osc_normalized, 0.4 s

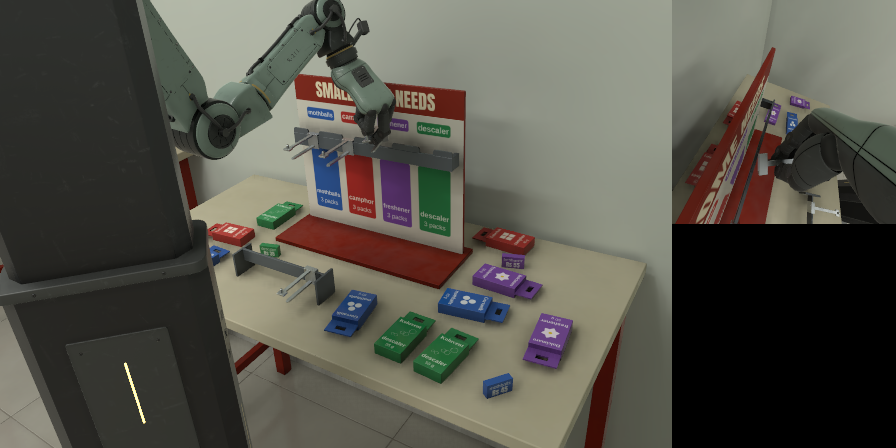R 355 -471 1066, 30 -2 -95, -83 -50 -25, 0, tips 19 49 147, 32 61 150, 7 60 148, -14 52 67. Base. Camera -857 -204 1522, 87 -12 -47, -18 -98 -9

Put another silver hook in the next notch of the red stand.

[-0.027, 0.024, -0.017, 0.091, -0.201, -0.152, 1.00, 0.000, 0.000, 0.000, 0.000, 0.000, 0.000, 0.000, 0.000, 0.000, 0.000, 0.000, 0.000, 0.000, 0.000, 0.000]
